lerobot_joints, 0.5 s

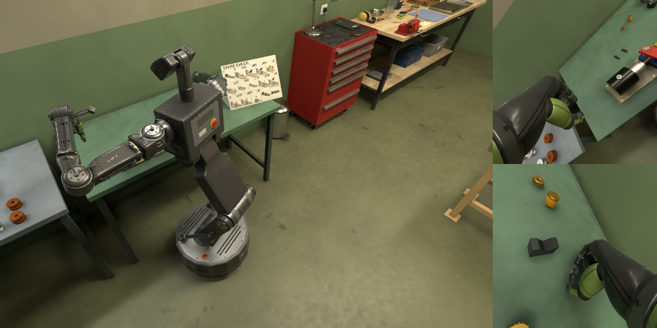R joints 47 53 -44 41 99 -54 -58, 548 -521 837, 1 0 -100, 91 42 1, 9, tips 18 29 107, 18 63 108, 6 43 68, -10 40 61, -21 40 56. L joints 103 85 -78 120 99 -74 7, 397 320 1156, 0 0 -100, -87 49 0, 13, tips 15 -27 124, 15 -67 125, 6 -43 74, -10 -40 66, -21 -39 59. Torso joints 471. Base. Camera -753 789 1980, 36 -60 -71, -86 -52 0
{"right_j1.pos": 46.6, "right_j2.pos": 53.4, "right_j3.pos": -43.9, "right_j4.pos": 41.2, "right_j5.pos": 99.4, "right_j6.pos": -53.7, "right_j7.pos": -58.4, "right_grip.pos": 10, "right_thumb_x.pos": 17.9, "right_thumb_y.pos": 29.0, "right_thumb_z.pos": 106.8, "right_index_x.pos": 18.1, "right_index_y.pos": 63.0, "right_index_z.pos": 108.2, "right_middle_x.pos": 6.3, "right_middle_y.pos": 43.5, "right_middle_z.pos": 68.2, "right_ring_x.pos": -9.7, "right_ring_y.pos": 40.0, "right_ring_z.pos": 61.0, "right_little_x.pos": -21.2, "right_little_y.pos": 39.7, "right_little_z.pos": 55.6, "left_j1.pos": 103.4, "left_j2.pos": 85.3, "left_j3.pos": -78.5, "left_j4.pos": 119.8, "left_j5.pos": 99.2, "left_j6.pos": -73.8, "left_j7.pos": 7.3, "left_grip.pos": 14, "left_thumb_x.pos": 15.1, "left_thumb_y.pos": -26.7, "left_thumb_z.pos": 124.2, "left_index_x.pos": 14.9, "left_index_y.pos": -67.0, "left_index_z.pos": 125.3, "left_middle_x.pos": 6.3, "left_middle_y.pos": -43.4, "left_middle_z.pos": 73.8, "left_ring_x.pos": -9.8, "left_ring_y.pos": -40.5, "left_ring_z.pos": 65.8, "left_little_x.pos": -21.4, "left_little_y.pos": -38.9, "left_little_z.pos": 59.5, "t1.pos": 470.8, "forward.pos": 0.0, "left.pos": 0.0, "turn_left.pos": 0.0}

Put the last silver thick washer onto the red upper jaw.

{"right_j1.pos": 42.2, "right_j2.pos": 62.6, "right_j3.pos": -44.4, "right_j4.pos": 64.2, "right_j5.pos": 96.7, "right_j6.pos": -53.3, "right_j7.pos": -44.2, "right_grip.pos": 0, "right_thumb_x.pos": 18.3, "right_thumb_y.pos": 32.4, "right_thumb_z.pos": 105.3, "right_index_x.pos": 19.1, "right_index_y.pos": 57.7, "right_index_z.pos": 105.6, "right_middle_x.pos": 6.3, "right_middle_y.pos": 44.5, "right_middle_z.pos": 64.7, "right_ring_x.pos": -10.6, "right_ring_y.pos": 41.7, "right_ring_z.pos": 57.6, "right_little_x.pos": -21.5, "right_little_y.pos": 41.5, "right_little_z.pos": 51.7, "left_j1.pos": 103.4, "left_j2.pos": 85.4, "left_j3.pos": -78.5, "left_j4.pos": 119.9, "left_j5.pos": 99.3, "left_j6.pos": -73.9, "left_j7.pos": 7.3, "left_grip.pos": 14, "left_thumb_x.pos": 15.0, "left_thumb_y.pos": -26.8, "left_thumb_z.pos": 124.2, "left_index_x.pos": 14.7, "left_index_y.pos": -67.4, "left_index_z.pos": 125.7, "left_middle_x.pos": 5.9, "left_middle_y.pos": -43.0, "left_middle_z.pos": 73.7, "left_ring_x.pos": -9.9, "left_ring_y.pos": -40.5, "left_ring_z.pos": 65.4, "left_little_x.pos": -20.7, "left_little_y.pos": -38.8, "left_little_z.pos": 58.9, "t1.pos": 470.8, "forward.pos": 0.1, "left.pos": 0.1, "turn_left.pos": 0.0}
